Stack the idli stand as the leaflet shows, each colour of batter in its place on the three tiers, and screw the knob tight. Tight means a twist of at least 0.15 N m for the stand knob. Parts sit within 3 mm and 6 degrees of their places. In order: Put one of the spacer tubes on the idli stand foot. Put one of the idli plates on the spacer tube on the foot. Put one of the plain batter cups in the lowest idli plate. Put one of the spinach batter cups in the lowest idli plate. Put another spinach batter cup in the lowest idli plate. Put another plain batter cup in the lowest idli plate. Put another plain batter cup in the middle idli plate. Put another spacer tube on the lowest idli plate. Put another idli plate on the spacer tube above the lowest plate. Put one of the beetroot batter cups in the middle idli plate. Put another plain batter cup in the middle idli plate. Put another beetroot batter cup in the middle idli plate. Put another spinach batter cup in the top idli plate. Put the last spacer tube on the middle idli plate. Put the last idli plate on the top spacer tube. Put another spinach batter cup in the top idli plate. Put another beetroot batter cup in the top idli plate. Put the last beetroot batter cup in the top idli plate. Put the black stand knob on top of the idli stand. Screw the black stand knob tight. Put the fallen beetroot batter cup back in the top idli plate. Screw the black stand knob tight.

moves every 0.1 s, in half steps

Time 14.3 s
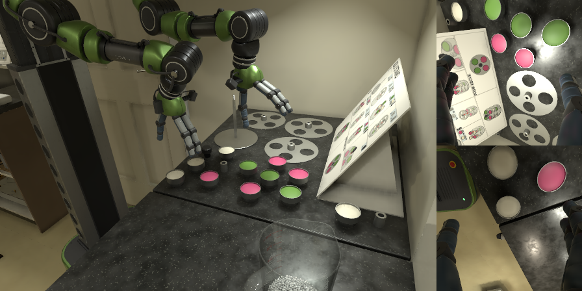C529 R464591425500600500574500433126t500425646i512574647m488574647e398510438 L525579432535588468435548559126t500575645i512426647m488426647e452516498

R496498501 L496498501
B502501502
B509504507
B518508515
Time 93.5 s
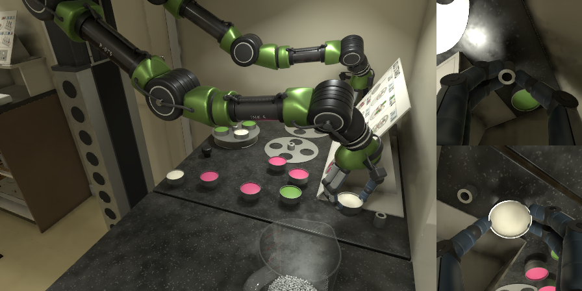C529 R564605376500600500401500484045t500469645i512532646m488530646e469551412 L618607498500600500588500547011t500514645i512486647m488487646e521550520

R496432503e506436497 L498432500e506438497
R496436503e506436497 L498436500e506438497
R496440503e506436497 L496440501e504438499
R496442501e508434497 L496442501e504438499
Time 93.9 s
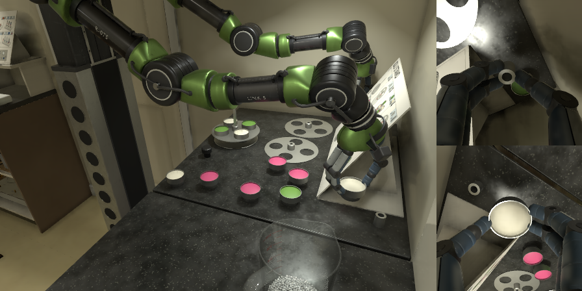C529 R564595376500600500401500484045t500469645i512532646m488530646e469542412 L618596498500600500588500547011t500514645i512486647m488487646e521541520

R496444501e508434497 L496444501e504438499
R496444501e508434497 L496444503i500510496e506438499
R498442500e508434497 L496442503e506436499
R498440500e508434497 L498440502e506436499
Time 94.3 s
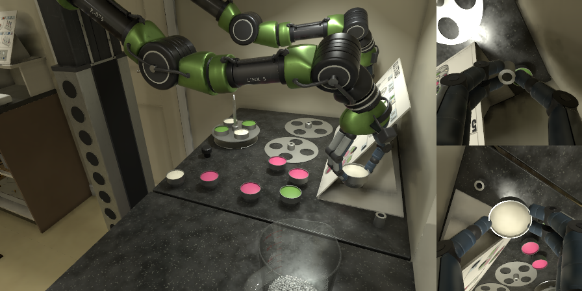C529 R564586376500600500401500484045t500469645i512532646m488530646e469533412 L618587498500600500588500547011t500514645i512486647m488487646e521532520

R496442503e506436497 L498442500e506436497
R496442503e506436497 L498444500e506436497
R496444503e506436497 L496444501e506438497
R496444501e508436497 L496444501e506438497
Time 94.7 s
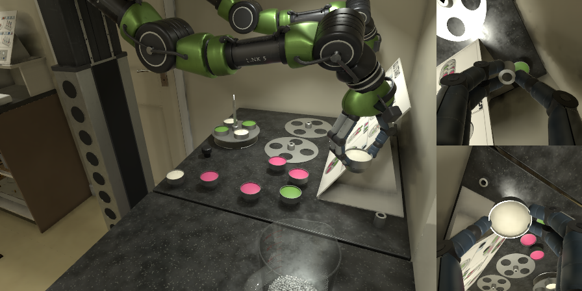C529 R565577376500600500401500484045t500469645i512532646m488530646e469524412 L619578498500600500588500547011t500514645i512486646m488487646e521523520

R496446501e508436497 L496444501e506438497
R496444501e508436497 L496444501e506438497
R496442501e508436497 L496442501e506438497
R496442503e508436497 L496444501e506438499
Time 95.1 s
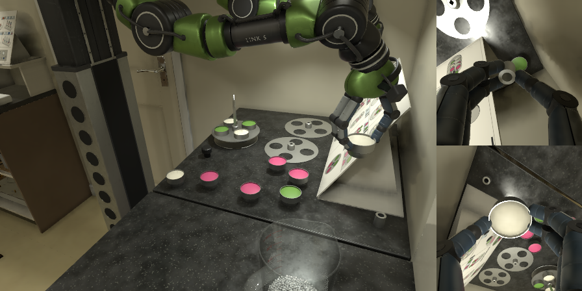C529 R565568376500600500401500484045t500469645i512532646m488530646e469515412 L618569498500600500588500547011t500514645i512486646m488487646e521514520

R496444503e508436497 L496444503e506438499
R496448503e508436497 L496448503e506438499
R496458501e508436497 L496458503e506438499
R496470501 L496470501
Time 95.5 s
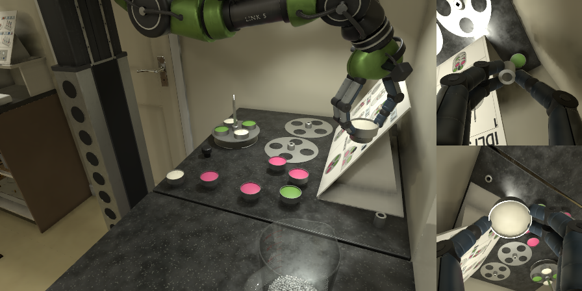C529 R564560376500600500401500484045t500469645i512532646m488530646e469506412 L618562498500600500588500547011t500514645i512486646m488487646e521505520

hold
hold
hold
hold
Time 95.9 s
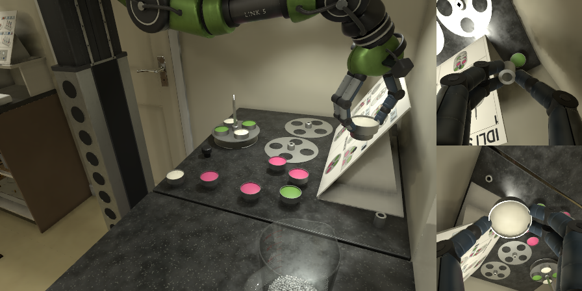C529 R564559376500600500401500484045t500469645i512532646m488530646e469504412 L618561498500600500588500547011t500514645i512486646m488487646e521503520

hold
hold
L494496503
R491496505500498500500 L482496504
R485496510500496500500 L468496504500502500500
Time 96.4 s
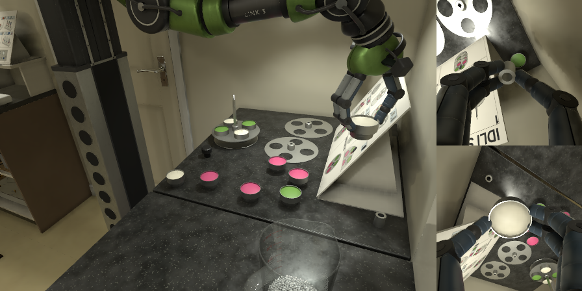C529 R564559376500600500401500484045t500469645i512532646m488530646e469504412 L617560498500600500588500547011t500514645i512486646m488487646e520504520

R480498513500494500500 L448498505500504500500
R474498518500492500500 L430498506500506500500
R468500519500492500500 L412500506500506500500
R461504522500490500500 L400500506500506500500
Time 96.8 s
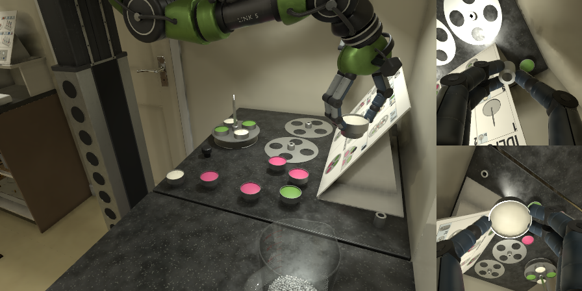C529 R560559378500600500402500479045t500469645i512532646m488530646e466509414 L606560499500600500590500544011t500514645i512486646m488487646e511514522

R457504522500488500500 L389498501500506500500
R453506525500486502500 L382498494500506502500
R453506525500486502500 L375500487500506502500
R453506527500486500500 L370506482501506504500
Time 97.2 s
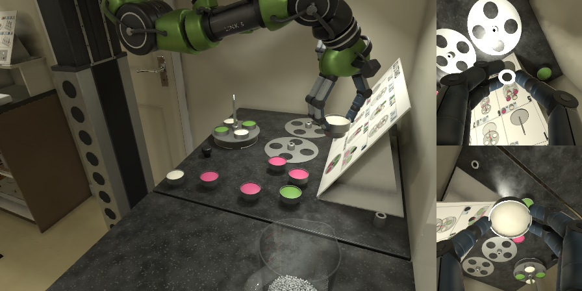C529 R553560382500600500404500472045t500469645i512532646m488530646e460515416 L587561498501600500591499541011t500514645i512486646m488487646e496526525

R453504529500486500500 L366508478
R452506533500486500500 L364510480501504504500
R452510535500484500500 L364510480501504504500
R455514537500484500500 L364510480501504504500
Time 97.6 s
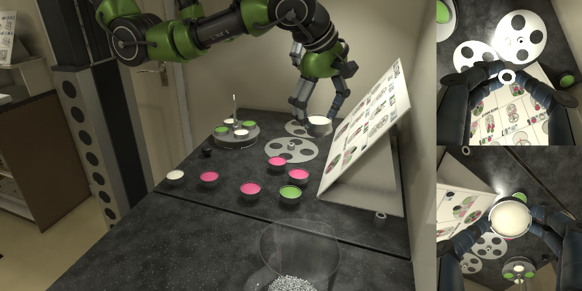C529 R546562387500600500407500464045t500469645i512532646m488530646e454521420 L565562494499600500592500539011t500514645i512486646m488487646e481534528

R455518541500484500500 L364510482501504504500
R457520542500484500500 L363512487501504504500
R458522544500484500500 L363514487501504504500
R458522546500484500500 L363514487501504504500
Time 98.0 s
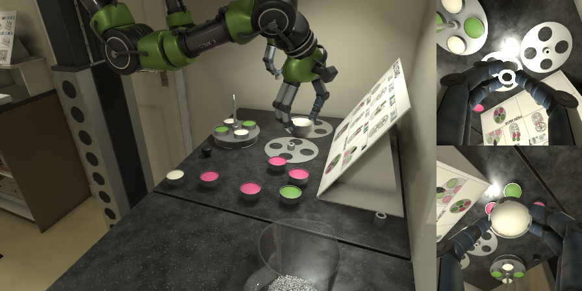C529 R539566394500600500410500456045t500469645i512532646m488530646e447527423 L543564492498600501593502537011t500514645i512486646m488487646e466539533

R458522546500484500500 L365512486500504502500
R460522548500484500500 L369510484500504502500
R460522548500486500500 L377508485500504502500
R460522550500486500500 L389506483501504504500
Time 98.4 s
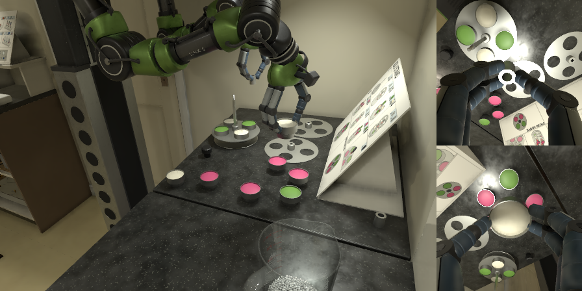C529 R532570402501600499415500448045t500469645i512532646m488530646e441531428 L522566489498600501594502535011t500514645i512486646m488487646e453541541

R460522548500484500500 L405506485501504504500
R460522548500484500500 L423504486
R460522548500484500500 L442504490
R460522548500484500500 L459502494
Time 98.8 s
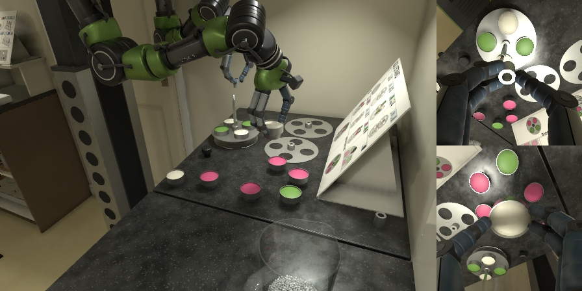C529 R526573410501600499420500440045t500469645i512532646m488530646e434535432 L510567487497600501594503533011t500514645i512486646m488487646e449541546

R460522548500484500500 L473506498
R460522548500484500500 L486510500
R462524550500484500500 L494514501
R462524550500486500500 L498516500
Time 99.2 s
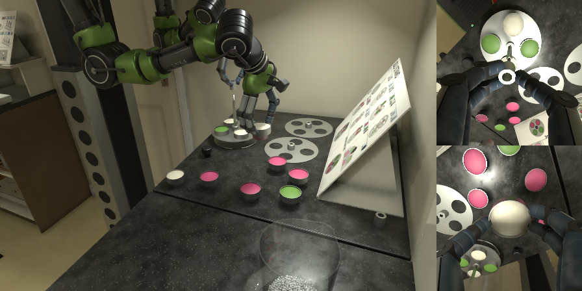C529 R520577417501600499426500433045t500469645i512532646m488530646e427537436 L507569486496600501594503533011t500514645i512486646m488487646e448541548

R466522547500486500500 L498516502
R470520543500486500500 L498518502
R473518538500488500500 L496518501
R474516534500490500500 L496518501
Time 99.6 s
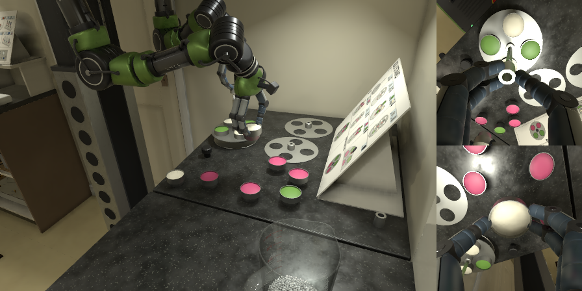C529 R515581424501600499431500428045t500469645i512532646m488530646e422539439 L507572486496600501594503533011t500514645i512486646m488487646e447541548

R476514530500490500500 L498518500
R479512525500492500500 L498518502
R482508519500494500500 L500516502
R486506514500496500500 L500512502
